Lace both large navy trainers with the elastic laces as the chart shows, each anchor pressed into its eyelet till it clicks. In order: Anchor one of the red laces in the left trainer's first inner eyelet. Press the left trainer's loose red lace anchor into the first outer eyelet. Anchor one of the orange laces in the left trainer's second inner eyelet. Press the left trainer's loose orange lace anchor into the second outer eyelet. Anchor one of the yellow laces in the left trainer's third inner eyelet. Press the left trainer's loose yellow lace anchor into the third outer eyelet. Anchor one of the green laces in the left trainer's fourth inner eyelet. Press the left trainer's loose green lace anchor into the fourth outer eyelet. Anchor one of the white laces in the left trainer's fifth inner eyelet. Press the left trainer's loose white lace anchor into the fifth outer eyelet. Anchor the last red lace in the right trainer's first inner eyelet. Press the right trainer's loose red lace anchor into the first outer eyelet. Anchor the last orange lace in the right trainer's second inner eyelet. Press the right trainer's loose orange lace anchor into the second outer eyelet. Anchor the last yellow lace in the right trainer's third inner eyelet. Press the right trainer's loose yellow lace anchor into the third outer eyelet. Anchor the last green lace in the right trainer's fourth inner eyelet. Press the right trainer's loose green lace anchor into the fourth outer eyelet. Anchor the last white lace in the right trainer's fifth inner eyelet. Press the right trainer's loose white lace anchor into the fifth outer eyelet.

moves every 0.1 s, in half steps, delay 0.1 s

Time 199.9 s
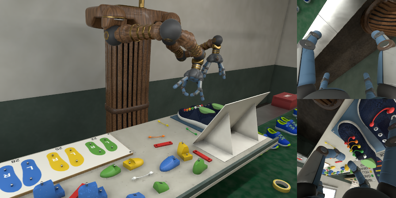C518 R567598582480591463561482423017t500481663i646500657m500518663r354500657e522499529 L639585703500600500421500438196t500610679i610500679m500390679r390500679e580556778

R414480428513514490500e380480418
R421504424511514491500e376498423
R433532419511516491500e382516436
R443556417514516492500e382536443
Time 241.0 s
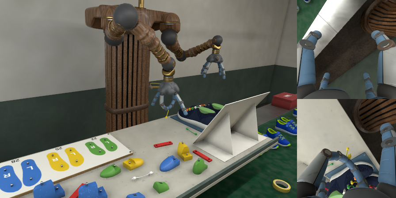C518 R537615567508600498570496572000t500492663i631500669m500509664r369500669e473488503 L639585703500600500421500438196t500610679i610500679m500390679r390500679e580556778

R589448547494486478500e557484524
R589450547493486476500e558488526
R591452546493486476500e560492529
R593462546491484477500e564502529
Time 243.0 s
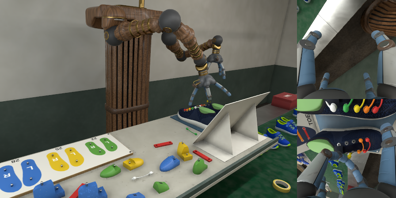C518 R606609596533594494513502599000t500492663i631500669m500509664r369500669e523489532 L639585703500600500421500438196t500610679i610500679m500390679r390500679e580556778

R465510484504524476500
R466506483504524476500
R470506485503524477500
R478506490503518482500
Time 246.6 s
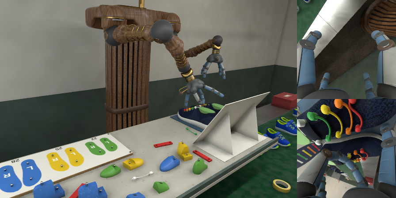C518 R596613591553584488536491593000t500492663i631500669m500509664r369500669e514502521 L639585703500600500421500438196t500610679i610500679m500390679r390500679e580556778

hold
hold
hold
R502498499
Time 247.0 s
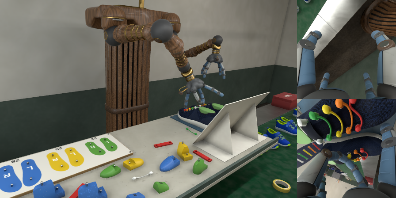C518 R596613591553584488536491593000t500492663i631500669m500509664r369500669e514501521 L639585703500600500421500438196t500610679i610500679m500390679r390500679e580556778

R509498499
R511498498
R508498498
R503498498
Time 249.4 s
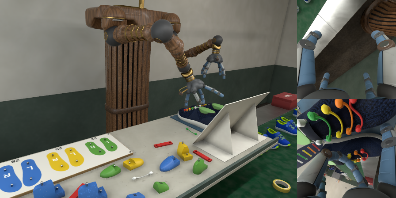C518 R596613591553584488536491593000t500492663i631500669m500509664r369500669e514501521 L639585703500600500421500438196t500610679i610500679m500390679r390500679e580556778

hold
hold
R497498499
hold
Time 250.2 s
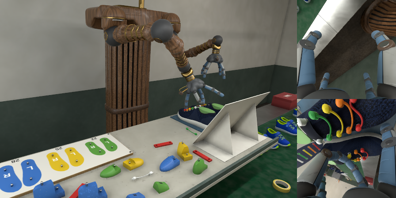C518 R596613591553584488536491593000t500492663i631500669m500509664r369500669e514501522 L639585703500600500421500438196t500610679i610500679m500390679r390500679e580556778

R509496499
R507496500
R502500499
R499502498
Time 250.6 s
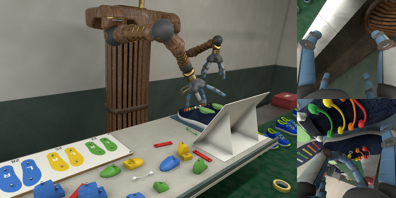C518 R598612591553584488536491593000t500492663i631500669m500509664r369500669e515501522 L639585703500600500421500438196t500610679i610500679m500390679r390500679e580556778

R497504499
R496504500
R492502502
R488498503
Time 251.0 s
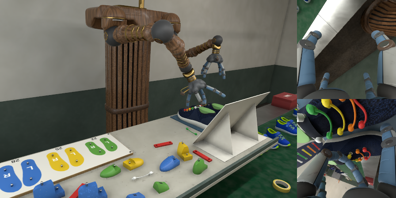C518 R598614591552584488536491593000t500492663i631500669m500509664r369500669e515502522 L639585703500600500421500438196t500610679i610500679m500390679r390500679e580556778

R488498503
R489500502
R489502502e504496502
R489502502
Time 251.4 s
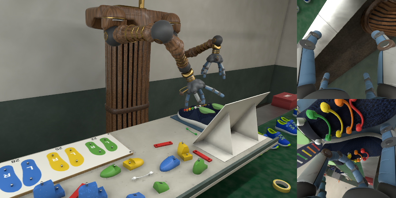C518 R596614591553584488536491593000t500492663i631500669m500509664r369500669e514502522 L639585703500600500421500438196t500610679i610500679m500390679r390500679e580556778

R489500502
R491502501
R497498499
R502496499
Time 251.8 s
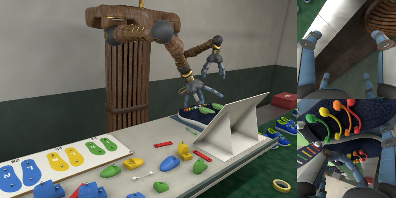C518 R595614591553584488536491593000t500492663i631500669m500509664r369500669e514502521 L639585703500600500421500438196t500610679i610500679m500390679r390500679e580556778

hold
hold
hold
R497496502
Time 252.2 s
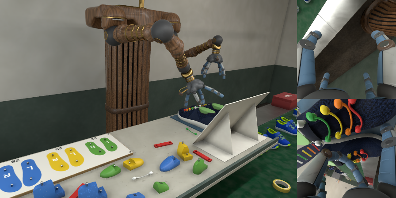C518 R596614591553584488536491593000t500492663i631500669m500509664r369500669e514502522 L639585703500600500421500438196t500610679i610500679m500390679r390500679e580556778

R496492500
R497492499
R497492499
hold
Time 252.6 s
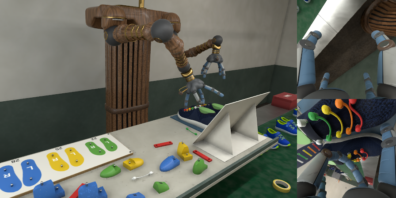C518 R596613591553584488536491593000t500492663i631500669m500509664r369500669e514501522 L639585703500600500421500438196t500610679i610500679m500390679r390500679e580556778

hold
hold
R502498499
R506498499
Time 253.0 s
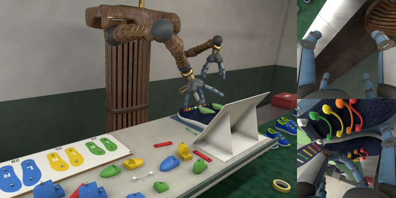C518 R596613591553584488536491593000t500492663i631500669m500509664r369500669e514500522 L639585703500600500421500438196t500610679i610500679m500390679r390500679e580556778

R508498498
R506498499
R502500499
R498502501
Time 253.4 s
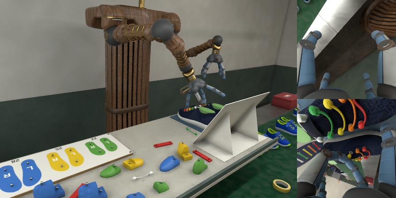C518 R598613591553584488536491593000t500492663i631500669m500509664r369500669e514500522 L639585703500600500421500438196t500610679i610500679m500390679r390500679e580556778

R498504501
R498504501
R496504500
R496502500
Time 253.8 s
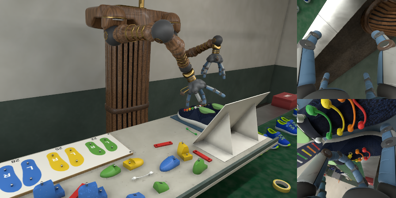C518 R598614591552584488536491593000t500492663i631500669m500509664r369500669e515501522 L639585703500600500421500438196t500610679i610500679m500390679r390500679e580556778

R494500501
R492500502
R491500501
R491498501
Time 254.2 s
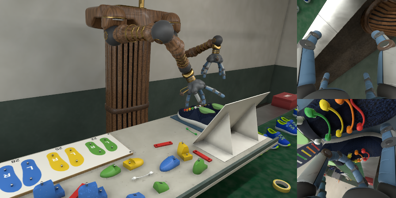C518 R597614591553584488536491593000t500492663i631500669m500509664r369500669e515502522 L639585703500600500421500438196t500610679i610500679m500390679r390500679e580556778

R490498503
R490498503
hold
hold
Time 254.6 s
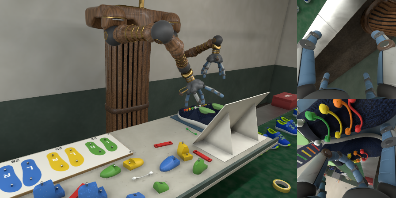C518 R596614591553584488536491593000t500492663i631500669m500509664r369500669e514502522 L639585703500600500421500438196t500610679i610500679m500390679r390500679e580556778

hold
hold
R496496500
R496494500
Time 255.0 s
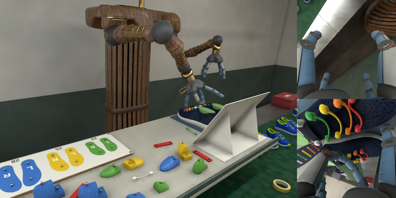C518 R596614591553584488536491593000t500492663i631500669m500509664r369500669e514502522 L639585703500600500421500438196t500610679i610500679m500390679r390500679e580556778

R498492501
R498492501
hold
hold
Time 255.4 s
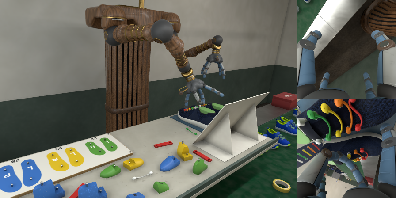C518 R596613591553584488536491593000t500492663i631500669m500509664r369500669e514502522 L639585703500600500421500438196t500610679i610500679m500390679r390500679e580556778

hold
R499498498499502494500
R502496499498504489500e504512502
R502496499497506488500
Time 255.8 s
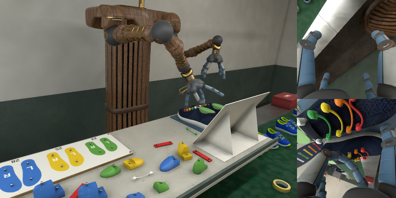C518 R596613591555583487537491593000t500492663i631500669m500509664r369500669e514502521 L639585703500600500421500438196t500610679i610500679m500390679r390500679e580556778

R503496501497506488500
R501500502
R498502501500500496500
hold
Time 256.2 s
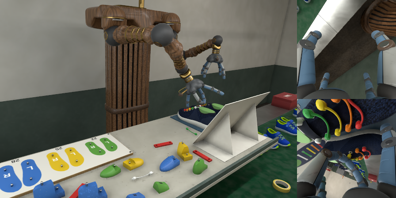C518 R598612591559579484539489592000t500492663i631500669m500509664r369500669e514505521 L639585703500600500421500438196t500610679i610500679m500390679r390500679e580556778

R497500499499500498500
R497498499
hold
hold
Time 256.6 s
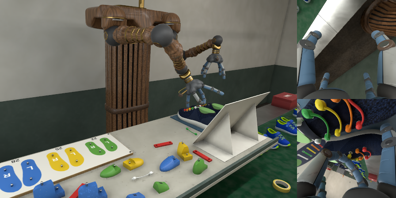C518 R598613591560578484539489592000t500492663i631500669m500509664r369500669e514506521 L639585703500600500421500438196t500610679i610500679m500390679r390500679e580556778

hold
hold
R496500500
hold
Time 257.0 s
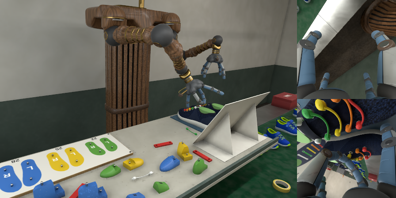C518 R598613591560578484539489592000t500492663i631500669m500509664r369500669e514506521 L639585703500600500421500438196t500610679i610500679m500390679r390500679e580556778

R497502502
R497502502
R496502500
R496502500
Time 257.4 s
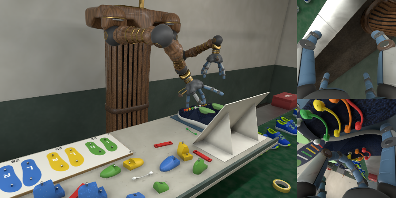C518 R598613591560578484539489592000t500492663i631500669m500509664r369500669e514507521 L639585703500600500421500438196t500610679i610500679m500390679r390500679e580556778

R496502500
hold
hold
hold
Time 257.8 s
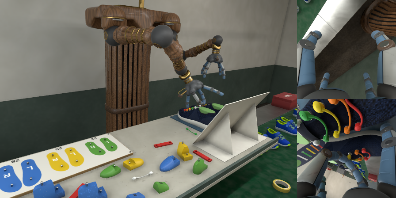C518 R597614591560578484539489592000t500492663i631500669m500509664r369500669e514507521 L639585703500600500421500438196t500610679i610500679m500390679r390500679e580556778

R496500500
hold
R494502501
hold
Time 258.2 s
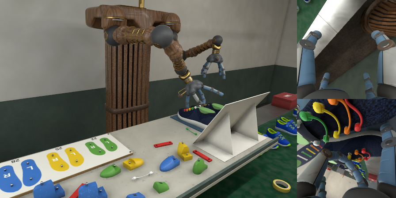C518 R597614591560578484539489592000t500492663i631500669m500509664r369500669e514507521 L639585703500600500421500438196t500610679i610500679m500390679r390500679e580556778

hold
R496500500
hold
hold
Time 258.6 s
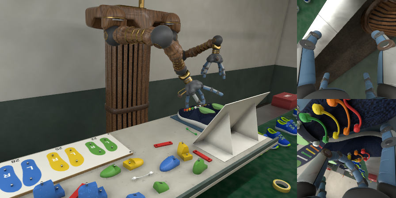C518 R597614591560578484539489592000t500492663i631500669m500509664r369500669e514508521 L639585703500600500421500438196t500610679i610500679m500390679r390500679e580556778

hold
R497500499
R497504499
R496506498
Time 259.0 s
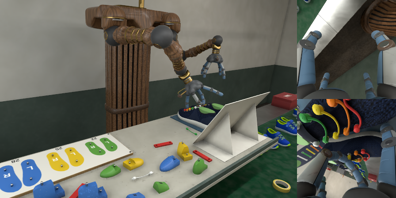C518 R597614591560578484539489592000t500492663i631500669m500509663r369500669e514508521 L639585703500600500421500438196t500610679i610500679m500390679r390500679e580556778

R496508498
R498510497
R499510498
R499508498
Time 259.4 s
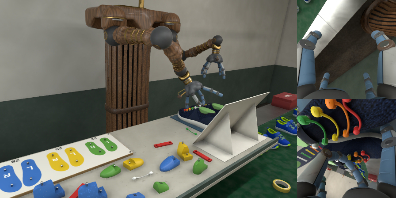C518 R597615591560578484539489592000t500492663i631500669m499509663r369500669e514509521 L639585703500600500421500438196t500610679i610500679m500390679r390500679e580556778

hold
hold
Rt500502499i502500499r499500499
R497502499t500499499i506500496m501499499r494500496
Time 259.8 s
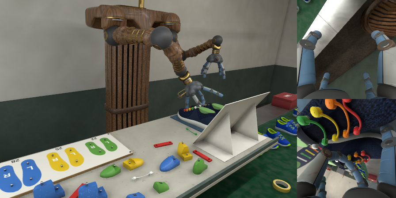C518 R597616591560578484539489592000t500492663i631500669m499509663r369500669e514509521 L639585703500600500421500438196t500610679i610500679m500390679r390500679e580556778

R496496500t500496500i508500495m501503500r488500491
R493490500t500495500i513500489m501505500r487500490e506486506
R489484502t500495501m501505501r491500492e501486502
R489482504i505500496e501488502
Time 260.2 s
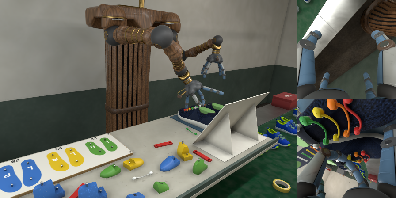C518 R596614591560578484539489592005t500488663i641500662m500512662r357500660e514508521 L639585703500600500421500438196t500610679i610500679m500390679r390500679e580556778

R487490506t500499500i503500497e501496502
R488494507i505500496
hold
hold
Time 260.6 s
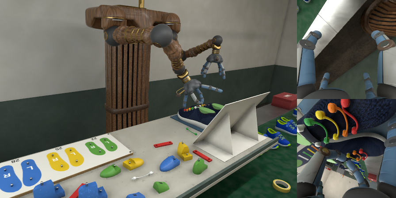C518 R594613592560578484539489592008t500486663i645500659m500514663r355500657e514506521 L639585703500600500421500438196t500610679i610500679m500390679r390500679e580556778

hold
hold
R494502501t500503500m500497500
R492504502t500505500m500495500
R491506501t500505500m500494500
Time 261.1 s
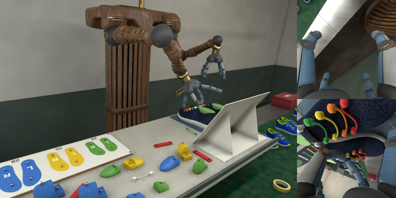C518 R594613592560578484539489592006t500488663i646500658m500513663r354500657e514507521 L639585703500600500421500438196t500610679i610500679m500390679r390500679e580556778

R494506501t500505500m500494500
R497508499t500502498i499500500m500496497r500500501
R500508500t500507494i496500503m500489491r502500503
R503506501t500513489i492500506m500481483r507500506
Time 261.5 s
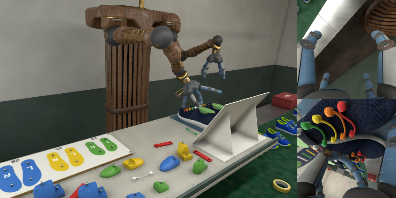C518 R593615592560578484539489592000t500492663i645500658m500508663r353500657e514508521 L639585703500600500421500438196t500610679i610500679m500390679r390500679e580556778

R503502501t500516487i492500506m500477479r508500507
R504502500i492500506r510500508
R504504500i492500506r506500505
R504508500i492500505r506500504
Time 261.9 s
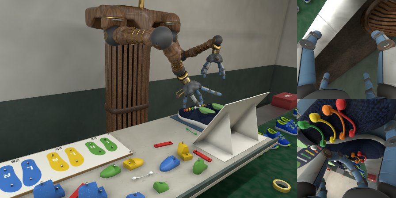C518 R594616592560578484538489592000t500494661i637500664m499507662r365500667e514509521 L639585703500600500421500438196t500610679i610500679m500390679r390500679e580556778

R503510498i492500505
Ri492501505r503500502
Ri492500505r505500503
Ri492500505
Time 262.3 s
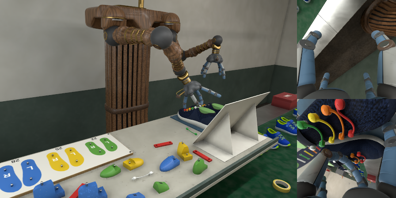C518 R594616593559579485538489592000t500494661i633500667m499507662r370500671e514509521 L639585703500600500421500438196t500610679i610500679m500390679r390500679e580556778

Ri492500505
Ri493500504r503500502
Ri493500504r503500502
Rm501478481r502500501
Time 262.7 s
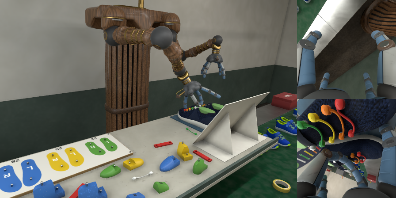C518 R594616593559579485538489592000t500494661i627500671m499507661r375500673e514509521 L639585703500600500421500438196t500610679i610500679m500390679r390500679e580556778

R501504497t500509492i501500500m501485487r496500497
R497498499498502497500t500498498i512500493m501498496r485500489
R489488502501504497500t500491501i513500492m500508501r484500489
R480476505505508497500t500491502i519500486m500509502r484500489
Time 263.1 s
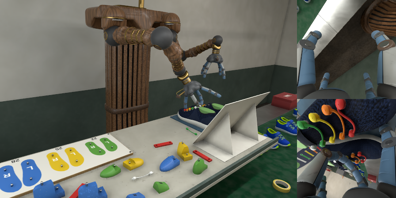C518 R594616592559579484539489591000t500491661i632500668m500507661r368500668e514509521 L639585703500600500421500438196t500610679i610500679m500390679r390500679e580556778

R482470509513524499500i512500491r489500491e500500500
R490470511520540502500 Le502500499
R506474510526556508500i501500499m500502500r497500497
R518478510532566514500r497500497e519536516 Le508506498
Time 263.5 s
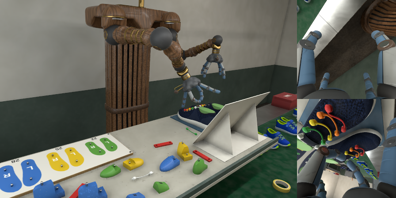C518 R592610594554582481559479578012t500484663i646500658m500516663r358500661e514510520 L639585703500600500421500438196t500610679i610500679m500390679r390500679e580555778

R525474511533568515500i501500499r497500497e524528521
R522478513534568517500i503500497r497500497e526528524
R519478512532568518500r497500497
R521480511528570516500r497500497
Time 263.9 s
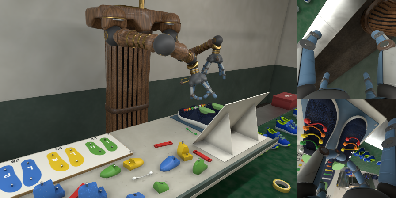C518 R596606596533592480591474532013t500484663i644500659m500516663r359500662e518517524 L639585703500600500421500438196t500610679i610500679m500390679r390500679e580556778

R521488511523572514500e532530534
R521500511515572517500r497500497e541526545
R523510514509572518500r497500497e547528555
R523516514504574519500r497500497e548530560
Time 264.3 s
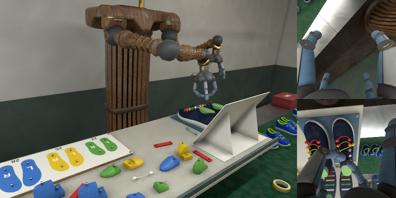C518 R601605599510598483596486475013t500484663i644500660m500516663r361500664e524524531 L639585703500600500421500438196t500610679i610500679m500390679r390500679e580556778

R523516512503574517500r497500497e545526559
R521518511503572517500r496500496e537526554
R520520509501560513500e529524548
R517522509501542509500r494500495e526520543
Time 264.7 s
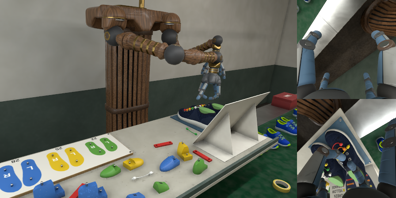C518 R606609602488598487569499428013t500484663i644500660m500516663r363500666e533530543 L639585703500600500421500438196t500610679i610500679m500390679r390500679e580556778

R510520508500522504500
R505514504500508500500
Rr495500496
R497502499r495500496
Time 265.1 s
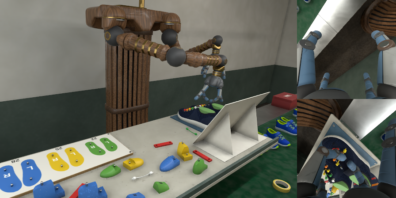C518 R608613603482598489557502418013t500484663i644500660m500516663r361500664e537533549 L639585703500600500421500438196t500610679i610500679m500390679r390500679e580556778

Rr495500496
Rr496500496
Rr497500497
R497502502503500501500
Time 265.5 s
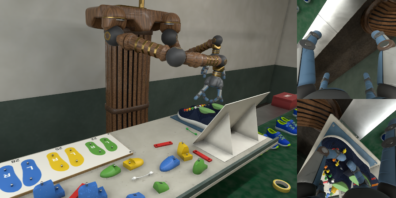C518 R608613603483598489557501418013t500484663i644500660m500516663r356500659e536534549 L639585703500600500421500438196t500610679i610500679m500390679r390500679e580556778

R493506504504498502500
R492508502504498502500
R493508504504498502500
R493508504504498502500
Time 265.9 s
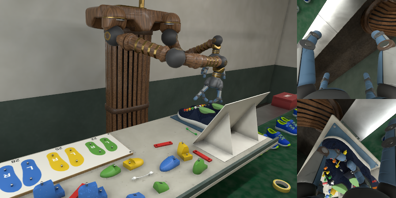C518 R607615603481598492558504419013t500484663i644500660m500516663r354500658e536535549 L639585703500600500421500438196t500610679i610500679m500390679r390500679e580556778

R493508504504498502500
R492508502
R492508502503498501500
R492510502503498501500
